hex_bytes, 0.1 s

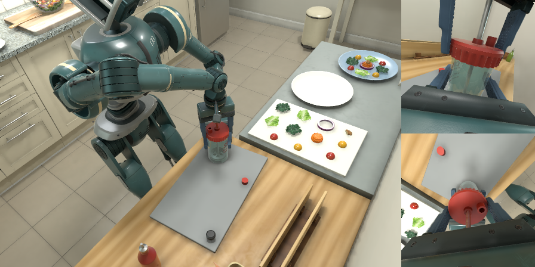R 5 712 718, 1 100 0, -97 1 -25, 81. L 5 768 706, -3 0 -100, -100 1 3, 71. Base. Camera 1715, -5 71 70, 100 7 0

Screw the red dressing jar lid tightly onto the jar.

8008008008008018C74D8800800800800800800800800800800
